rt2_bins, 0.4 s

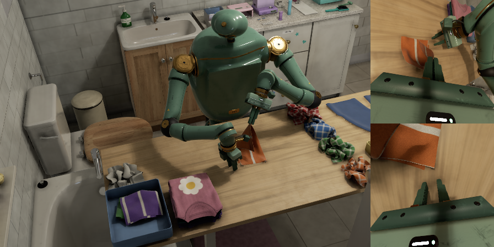R 524 -145 14, -1 15 -99, 96 29 4, 24. L 419 -16 156, 47 -53 -70, -32 -85 42, 2. Base. Camera 1690 -587 1243, -77 16 -62, 26 96 -7

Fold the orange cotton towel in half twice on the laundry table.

0 128 128 128 128 128 128 200 127 128 133 129 121 123 245 128 128 128
